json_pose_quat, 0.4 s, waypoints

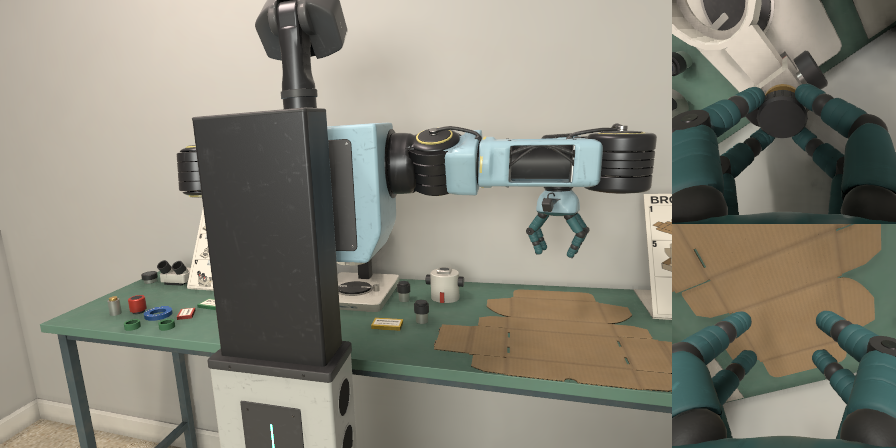R 379 -462 959, 0 0 -100, 34 94 0, 50, tips 19 -33 131, 19 33 131, -19 33 131, -19 -32 131. L 587 51 972, 0 0 -100, 62 78 0, 22, tips 22 16 129, 19 -23 131, -19 -15 130, -19 15 130. Base. Camera -751 -347 1262, 92 33 -20, 32 -94 -7
{"right": {"position": [0.379, -0.462, 0.959], "rotation": [0.000, 0.171, 0.985, 0.001], "gripper": 0.050, "thumb": [0.019, -0.033, 0.131], "index": [0.019, 0.033, 0.131], "middle": [-0.019, 0.033, 0.131], "ring": [-0.019, -0.032, 0.131]}, "left": {"position": [0.587, 0.051, 0.972], "rotation": [0.000, -0.329, -0.944, -0.001], "gripper": 0.022, "thumb": [0.022, 0.016, 0.129], "index": [0.019, -0.023, 0.131], "middle": [-0.019, -0.015, 0.130], "ring": [-0.019, 0.015, 0.130]}, "base": [0.000, 0.000, 0.000]}

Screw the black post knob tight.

{"right": {"position": [0.378, -0.461, 0.960], "rotation": [0.001, 0.171, 0.985, 0.001], "ring": [-0.019, -0.033, 0.131]}, "left": {"position": [0.585, 0.054, 0.973], "rotation": [0.000, -0.332, -0.943, -0.002], "gripper": 0.041, "thumb": [0.019, 0.028, 0.131], "index": [0.019, -0.028, 0.131], "middle": [-0.019, -0.031, 0.131], "ring": [-0.019, 0.029, 0.131]}}
